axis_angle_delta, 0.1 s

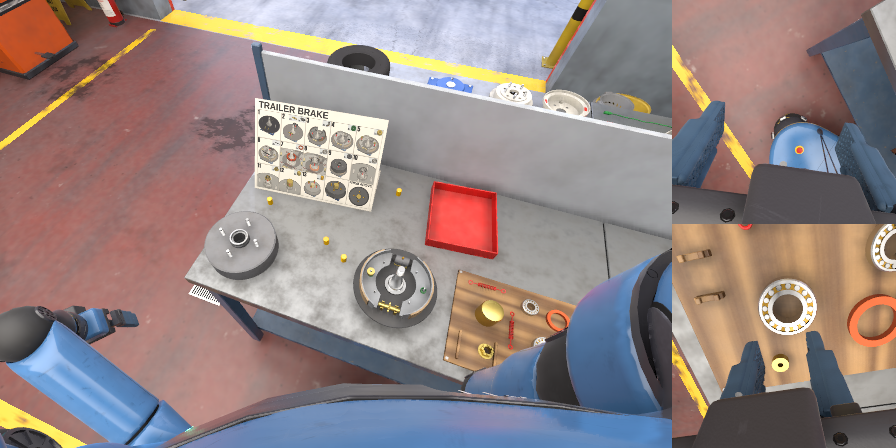R 162 -584 77, 1 1 -100, 87 -50 0, 37. L 345 431 198, 26 9 -96, 34 -94 0, 94. Base. Camera 99 -12 879, 53 -9 -84, -17 -99 0

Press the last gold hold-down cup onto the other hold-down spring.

right position: -2.9 -2.8 -1.2; rotation: -0.72 0.69 -0.01 0.6
left position: 0.0 0.0 0.0; rotation: 0.88 0.38 0.29 0.1
base: 0.0 0.0 0.0
